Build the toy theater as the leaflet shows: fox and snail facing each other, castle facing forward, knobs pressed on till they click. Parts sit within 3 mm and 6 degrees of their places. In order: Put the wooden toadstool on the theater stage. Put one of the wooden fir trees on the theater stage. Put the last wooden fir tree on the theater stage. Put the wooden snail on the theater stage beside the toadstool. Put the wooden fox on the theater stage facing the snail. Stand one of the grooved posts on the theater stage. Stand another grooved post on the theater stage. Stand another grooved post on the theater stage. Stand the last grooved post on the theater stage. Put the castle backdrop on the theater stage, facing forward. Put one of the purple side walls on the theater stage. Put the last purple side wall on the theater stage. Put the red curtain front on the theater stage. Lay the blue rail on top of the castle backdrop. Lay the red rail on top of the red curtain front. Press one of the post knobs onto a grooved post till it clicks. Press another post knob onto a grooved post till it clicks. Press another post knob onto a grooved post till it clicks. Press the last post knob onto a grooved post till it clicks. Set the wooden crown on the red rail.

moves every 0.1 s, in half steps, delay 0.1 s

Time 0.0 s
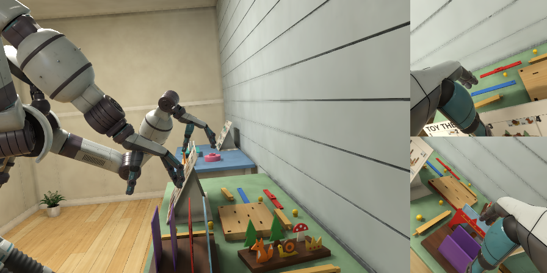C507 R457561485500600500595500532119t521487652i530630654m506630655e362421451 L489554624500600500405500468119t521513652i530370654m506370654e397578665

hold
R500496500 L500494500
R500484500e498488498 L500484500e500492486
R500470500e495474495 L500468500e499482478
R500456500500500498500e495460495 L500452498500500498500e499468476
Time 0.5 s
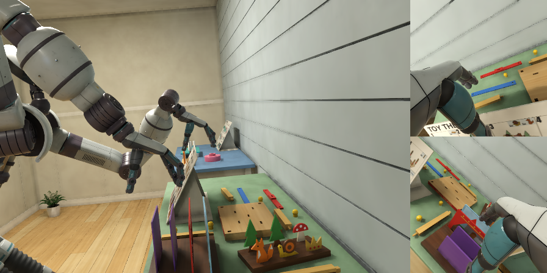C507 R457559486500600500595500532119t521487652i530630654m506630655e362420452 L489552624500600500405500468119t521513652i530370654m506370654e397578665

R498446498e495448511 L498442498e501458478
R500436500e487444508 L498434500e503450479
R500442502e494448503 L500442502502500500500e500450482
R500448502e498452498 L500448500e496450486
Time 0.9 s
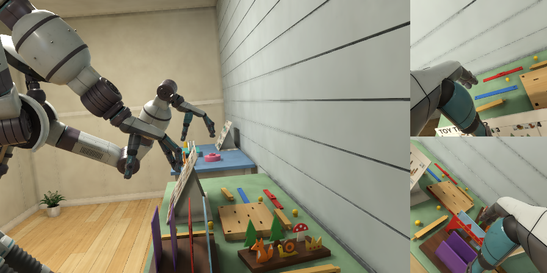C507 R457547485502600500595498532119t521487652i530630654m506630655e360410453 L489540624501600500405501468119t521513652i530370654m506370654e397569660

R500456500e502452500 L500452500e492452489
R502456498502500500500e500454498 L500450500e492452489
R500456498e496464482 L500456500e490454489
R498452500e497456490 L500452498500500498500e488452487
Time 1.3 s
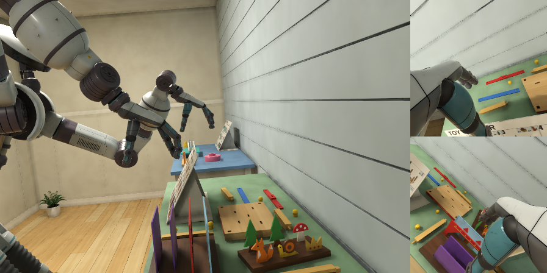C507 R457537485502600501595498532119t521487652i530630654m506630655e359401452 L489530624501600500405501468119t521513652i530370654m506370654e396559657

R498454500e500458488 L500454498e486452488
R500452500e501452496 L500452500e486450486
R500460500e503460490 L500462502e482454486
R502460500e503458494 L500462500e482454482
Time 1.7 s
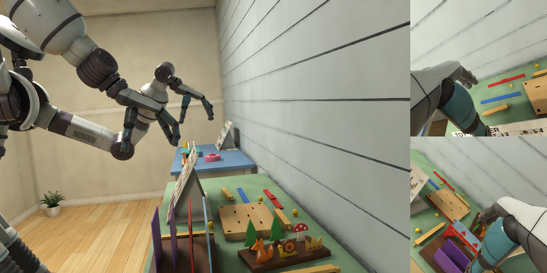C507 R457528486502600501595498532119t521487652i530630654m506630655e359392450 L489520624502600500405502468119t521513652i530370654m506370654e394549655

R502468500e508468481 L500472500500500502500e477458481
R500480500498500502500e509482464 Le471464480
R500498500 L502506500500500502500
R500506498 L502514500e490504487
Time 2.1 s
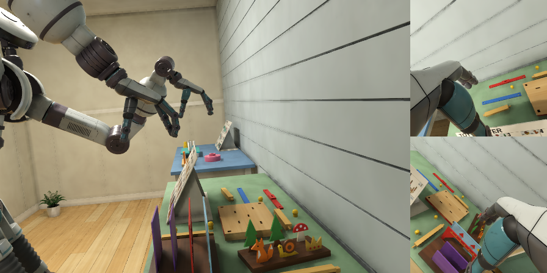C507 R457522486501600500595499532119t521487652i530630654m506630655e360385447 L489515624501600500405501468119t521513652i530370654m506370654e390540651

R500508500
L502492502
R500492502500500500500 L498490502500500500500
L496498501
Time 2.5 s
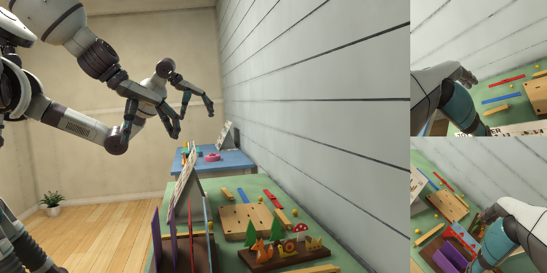C507 R457524486500600500595500532119t521487652i530630654m506630655e361387444 L489517624500600500405500468119t521513652i530370654m506370654e388541649

B502499498
B510495490
B523489478
L507502495500500500500 B536481464
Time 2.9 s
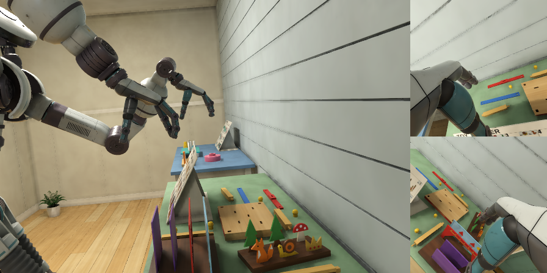C507 R457523483500600500595500531119t521487652i530630654m506630655e362386445 L491517622500600500405500470119t521514652i530370654m506370654e390541648

B547475454
B554471448
B557470445
B554471447
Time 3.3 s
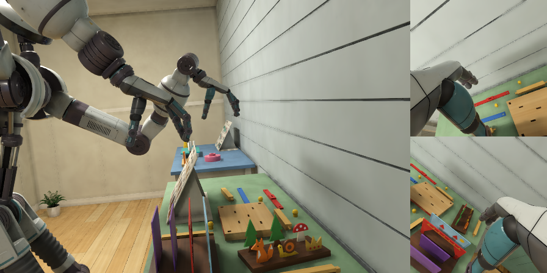C507 R468524459500600500598500518119t521487652i530630654m506630655e367386435 L520518592500600500402500482119t521514652i530370654m506370654e419541634

B548475452
B539480461
B527486472
B513493487
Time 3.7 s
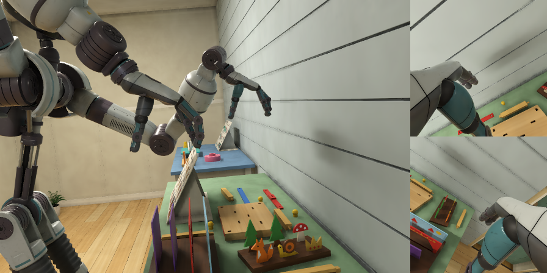C507 R475524435500600500600500505119t521487652i530630654m506630655e372386424 L543518560499600500400499495119t521514652i530370654m506370654e450541613

hold
hold
hold
hold
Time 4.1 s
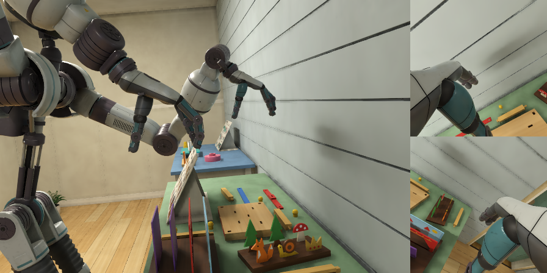C507 R474523433500600500600500504119t521487652i530630654m506630655e372385422 L544517557500600500400500496119t521514652i530370654m506370654e455541609

hold
hold
hold
hold
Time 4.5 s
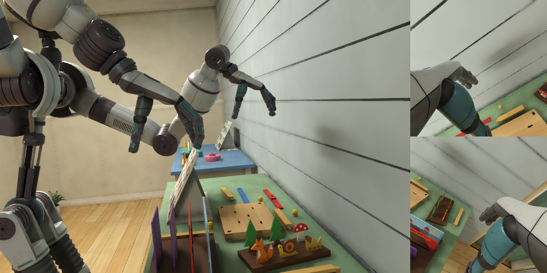C507 R475524432500600500600500504119t521487652i530630654m506630655e372386422 L545518557500600500400500496119t521514652i530370654m506370654e455541609

hold
hold
E506501
E526506
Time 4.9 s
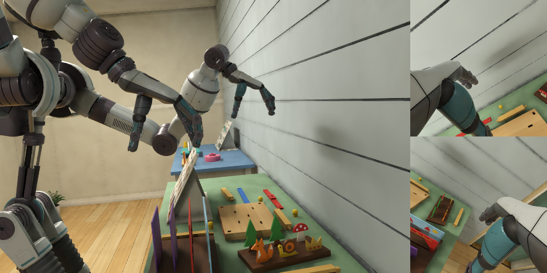C507 R474523433500600500600500504119t521487652i530630654m506630655e372385422 L544517557500600500400500496119t521514652i530370654m506370654e455541609

E556513
E580519
E585520
E565515
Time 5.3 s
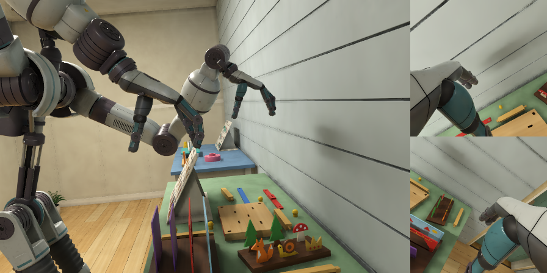C507 R475523433500600500600500504119t521487652i530630654m506630655e372385422 L544517557500600500400500496119t521514652i530370654m506370654e455541609

hold
hold
hold
hold
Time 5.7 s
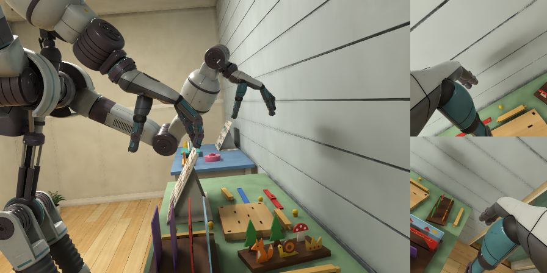C507 R475523433500600500600500504119t521487652i530630654m506630655e372386422 L544517557500600500400500496119t521514652i530370654m506370654e455541609

hold
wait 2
L500500498
L500500494502504500500
L502502488504510500500e504492508
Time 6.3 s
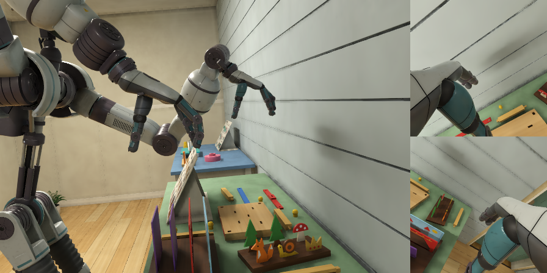C507 R475523433500600500600500504119t521487652i530630654m506630655e372385422 L544517557500600500400500496119t521514652i530370654m506370654e455541609

L501502480506518498500e506488516
L501504472508524498500e509484522
L501508464510532498500e511480524
L499514462512536500500e511474528
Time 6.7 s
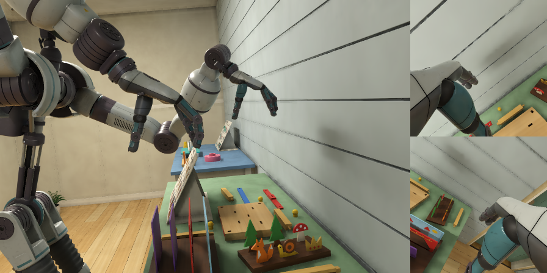C507 R475523433500600500600500504119t521487652i530630654m506630655e372385422 L545518552501600505400501510119t521514652i530370654m506370654e456539612

L497520458514542500500e511470534
L495526456516546502500e513466538
L493536458516550504500e513464544
L489544462514554506500e511460548
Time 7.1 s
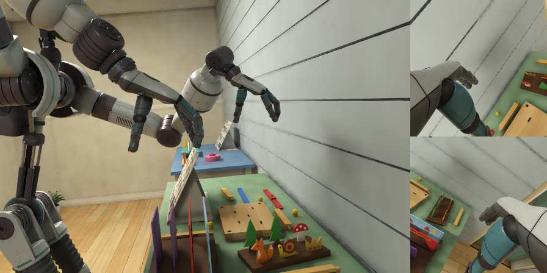C507 R475523433500600500600500504119t521487652i530630654m506630655e372385422 L544522544504599516408497539119t521514652i530370654m506370654e459533618

L487552468512554508500e509456554
L483562478512554510500e507452558
L482572490510554512500e506452560
L480576503508552514500e502448562
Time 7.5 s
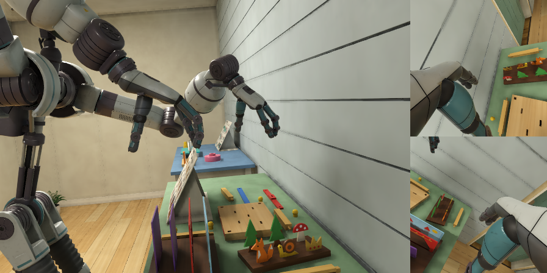C507 R475523433500600500600500504119t521487652i530630654m506630655e372385422 L541534539507596526429487569119t521514652i530370654m506370654e461524628

L480580518504548518500e500446564
L481582532502544518500e498444568
L483582548499538520500e494444570
L486578560495532520500e490444568
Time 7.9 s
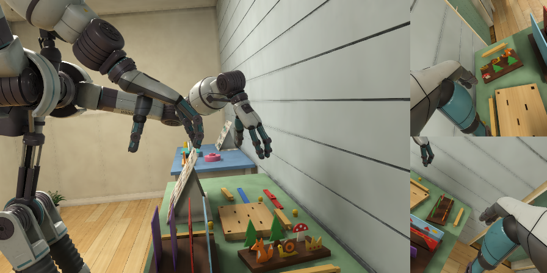C507 R475523433500600500600500504119t521487652i530630654m506630655e372386422 L537550543506596529457476587119t521514652i530370654m506370654e462513640

L488572572491524520500e484442568
L492568584488518518500e480444569
L496562592486512514500e478446569
L503556600484506512500e476448567
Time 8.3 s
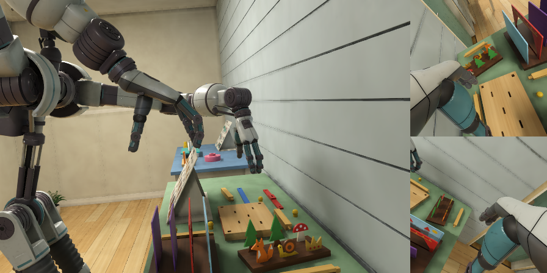C507 R475523433500600500600500504119t521487652i530630654m506630655e372386422 L535564557499597524475477594119t521514652i530370654m506370654e459501653

L507548606482500510500e474450563
L513540612482496506500e469452559
L515534612484492502500e469456555
L517530612486488500500e469460551
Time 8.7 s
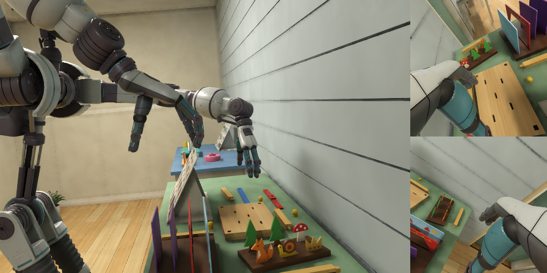C507 R475523433500600500600500504119t521487652i530630654m506630655e372386422 L536574578493599513476486596119t521514652i530370654m506370654e454491666

L519526610488484498500e471464547
L521520608490484496500e469466543
L519516604492484494500e471470539
L516512596494484494500e473474535
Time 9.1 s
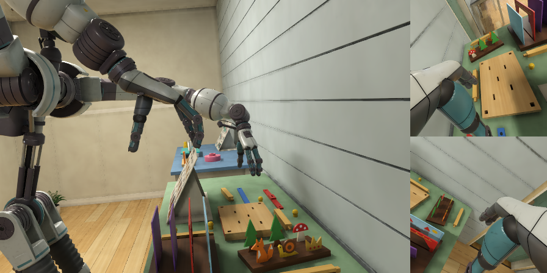C507 R475523433500600500600500504119t521487652i530630654m506630655e372386422 L540579599494600504466494594119t521514652i530370654m506370654e448484675

L514510586496486494500e477478531
L512508574498488494500e479482525
L510506560498488494500e482486518
L507502546500490496500
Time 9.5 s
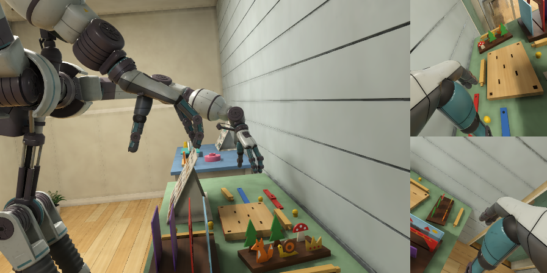C507 R475523433500600500600500504119t521487652i530630654m506630655e372385422 L543581616498600500457499590119t521514652i530370654m506370654e443479681

L503504528500494498500e492492508
L500506514
hold
hold
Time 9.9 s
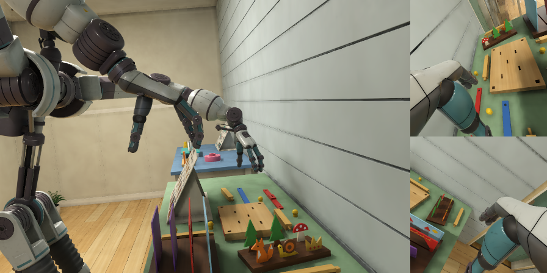C507 R475523433500600500600500504119t521487652i530630654m506630655e372386422 L544581621500600500453500588119t521514652i530370654m506370654e441478683

hold
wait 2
R500500498
R500500496500502500500
R500500492
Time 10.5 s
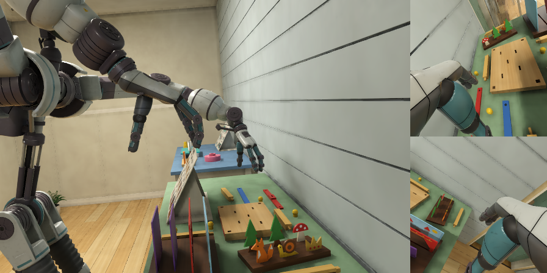C507 R475523433500600500600500504119t521487652i530630654m506630655e372385422 L544581621500600500453500589119t521514652i530370654m506370654e441478683

R498498488502504498500
R498498482502506498500
R495498478502508498500
R495500474502510498500
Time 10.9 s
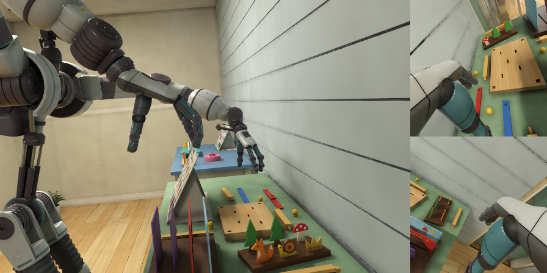C507 R474523431501600501600499501119t521487652i530630654m506630655e370386420 L544581621500600500453500589119t521514652i530370654m506370654e441478683

R495500474502512496500
R493500470502512496500
R493500466502514496500
R491504464504516498500
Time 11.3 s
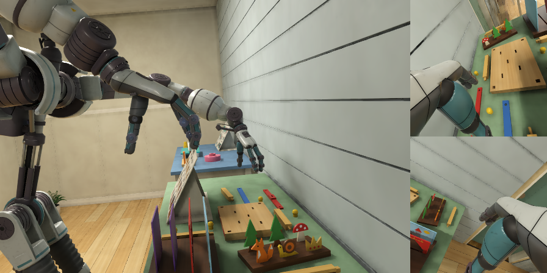C507 R474523425503600502600497494119t521487652i530630654m506630655e363391414 L544581621500600500453500589119t521514652i530370654m506370654e441478683

R493508466504516498500e463538463 L500500500
R493510464504516498500
R493512464506516498500e457552455
R491514464506518498500
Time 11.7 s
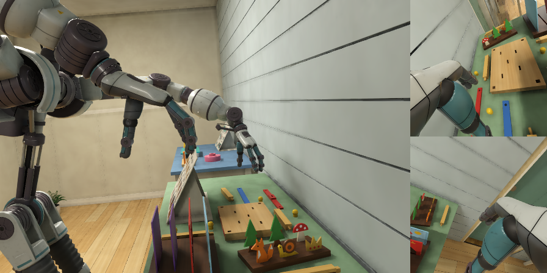C507 R472524418505600505598496483119t521487652i530630654m506630655e356398407 L544581621500600500453500589119t521514652i530370654m506370654e441478683

R491518468508518498500e459562451
R493524472508518498500e463566453
R495526476508518498500e465572455
R497532480508516500500e471576457
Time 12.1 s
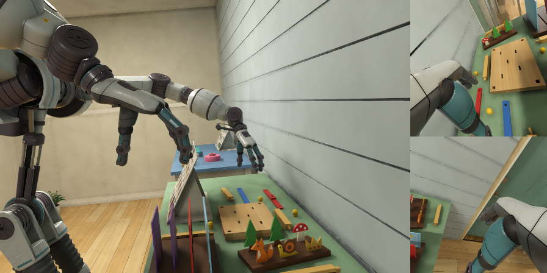C507 R470528412508599510595495470119t521487652i530630654m506630655e348410398 L544581621500600500453500589119t521514652i530370654m506370654e441478683

R502532486508516500500e475578459
R506534490508516502500e481582458
R508538496508516502500e489586460
R510538502510514502500e495586462
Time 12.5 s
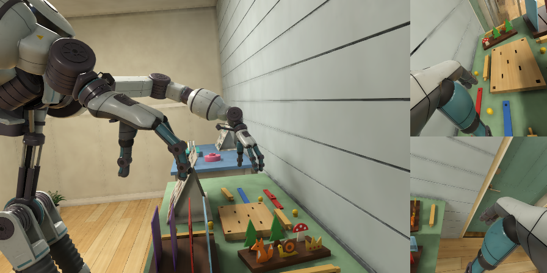C507 R471534409509598515591498459119t521487652i530630654m506630655e343425390 L544581621500600500453500589119t521514652i530370654m506370654e441478683

R514538510510512502500e501586466
R518540516508512502500e509588468
R523542523508510504500e519590472 L498506500500500500500
R529534529508510504500e523586475
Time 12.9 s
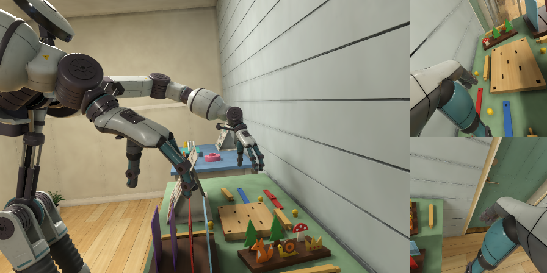C507 R473542411510597521587502451119t521487652i530630654m506630655e343443383 L543581621499600500453500589119t521514652i530370654m506370654e441478683

R531532533508508504500e531582479
R533532539506506504500e538578483
R535526543506504504500e544574487
R537524549504504506500
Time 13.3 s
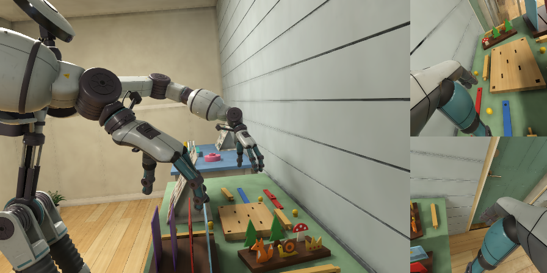C507 R479549417509596526584507446119t521487652i530630654m506630655e349459378 L544581621500600500453500589119t521514652i530370654m506370654e441478684

R541516551502502504500e556564493
R543514553500502504500
R545510555500500504500
R545504555498500504500
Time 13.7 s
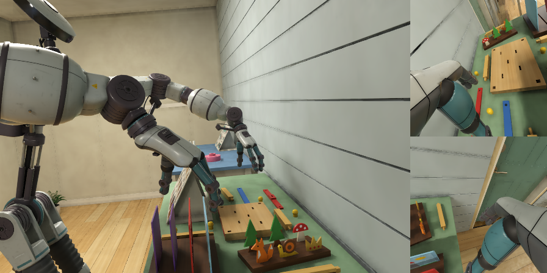C507 R487553427506596529583512445119t521487652i530630654m506630655e360472377 L544581621500600500453500589119t521514652i530370654m506370654e441478684

R545504557496498504500
R547500559494496504500e580540510
R550494561492494502500
R554490561490494502500e588520518
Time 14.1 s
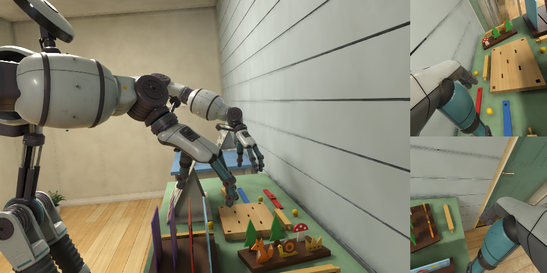C507 R496554438502596527583513445119t521487652i530630654m506630655e374482378 L544581621500600500453500589119t521514652i530370654m506370654e441478684

R550496563488494504500 L498504500
R547486555488494502500e583510522
R543482553488492500500
R537484545488494500500e569500524
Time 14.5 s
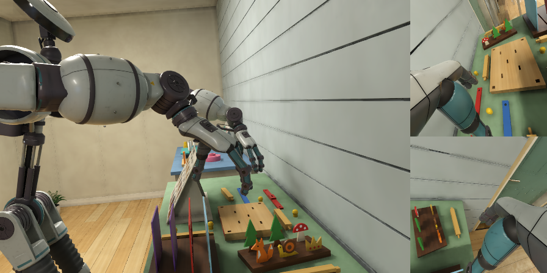C507 R506551450500598520585511448119t521487652i530630654m506630655e391485382 L544581621500600500453500589119t521514652i530370654m506370654e441478684

R535480543488494500500
R533478541488494498500e561492524
R529484537488494500500
R529482533488496498500e551490523
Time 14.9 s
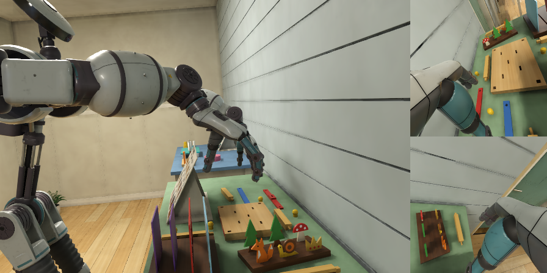C507 R513548458499599512587507451119t521487652i530630654m506630655e405485386 L544581621500600500453500589119t521514652i530370654m506370654e441478683

R525478529490496498500
R519482528490498498500
R515486524492498500500e534492517
R515486520494498498500
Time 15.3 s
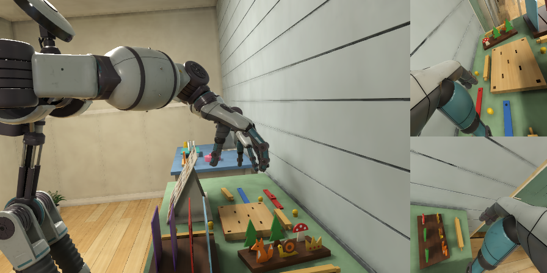C507 R518544464499600504588503453119t521487652i530630654m506630655e414484391 L544581621500600500453500589119t521514652i530370654m506370654e441478683

R512486514494498498500
R508492510
R506494506
R502498502498500500500
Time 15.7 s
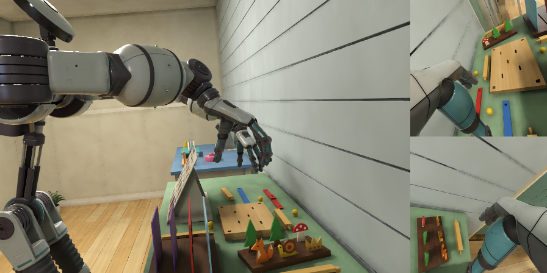C507 R521541467500600500589500454119t521487652i530630654m506630655e418482393 L544581621500600500453500589119t521514652i530370654m506370654e441478684

hold
hold
hold
R508510506500504500500t500503501i500497501m500497500
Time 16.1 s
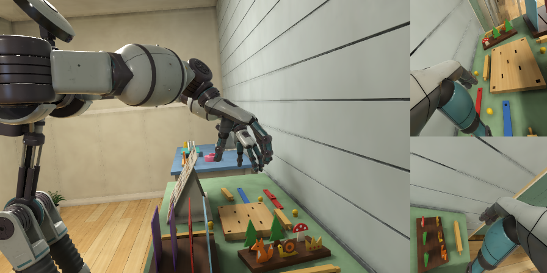C507 R521541467500600500589500454119t521487652i530630654m506630655e419482394 L544581621500600500453500589119t521514652i530370654m506370654e441478684

R520520513500510500500t500506501i500493501m500493500
R533530523500516500500t500509501i500490501m500490500e547506531
R543534529500520500500t500511500i500490500m500489500
R551540537500524500500t500511500i500491500m500489500
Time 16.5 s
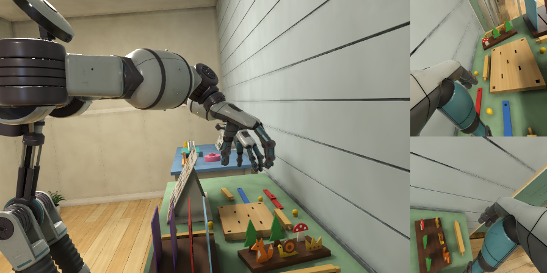C507 R526545470500600500585500447106t522494653i530620655m506622654e424483397 L544581621500600500453500589119t521514652i530370654m506370654e441478683

R557546545500528500500t500511500i500490500m500489500
R559548549500530500500t500510500i500490500m500489500
R561548546498532500500t500511500i500490500m500489500e578522578
R561550544498532500500t500511500i500490500m500489500
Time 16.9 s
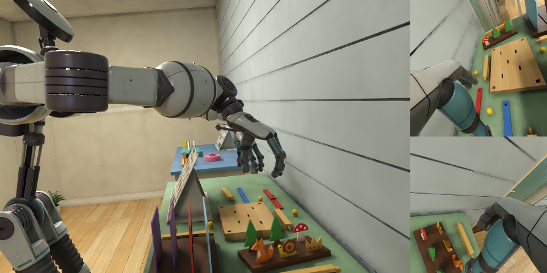C507 R537554479499600501573501431079t522508653i530607655m506608654e439488409 L544581621500600500453500589119t521514652i530370654m506370654e441478683

R561550544498532498500t500511500i500489500m500489500
R561550542498532498500t500510500i500489500m500489500
R563550542498532498500t500509500i500489500m500489500e562530590
R565550540500532498500t500509500i500489500m500490500
